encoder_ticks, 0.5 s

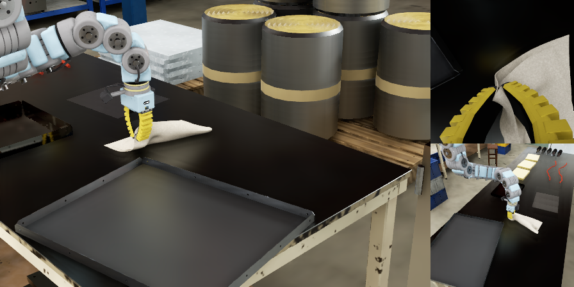R joints 0 2 -32 31 -70 -37 -32, 493 58 48, 1 4 -100, 2 100 4, 3. Torso joints 333. Camera -415 -1233 729, 61 67 -41, 73 -68 -2
2049,2071,1685,2405,1254,1627,1684,3,333

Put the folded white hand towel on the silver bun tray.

2058,2067,1696,2431,1223,1619,1441,5,333
